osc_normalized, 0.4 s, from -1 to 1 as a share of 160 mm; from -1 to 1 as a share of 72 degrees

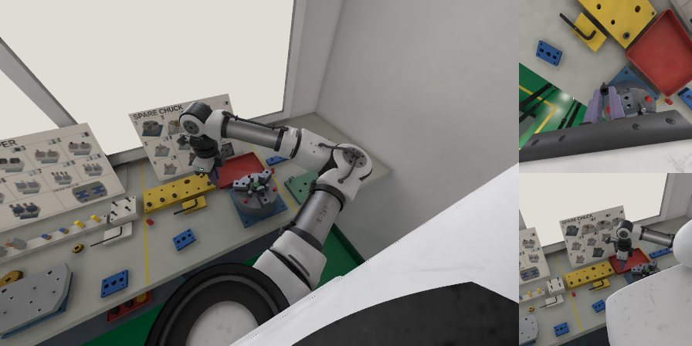R 642 -61 1027, 1 0 -100, 81 -59 0, 13. Base. Head -26 49. Camera 240 -34 1478, 60 -29 -75, -44 -90 0

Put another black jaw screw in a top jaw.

[-0.312, -0.383, 0.039, 0.000, 0.000, 0.000, 1.00, 0.000, 0.000, 0.000, 0.000, 0.000]
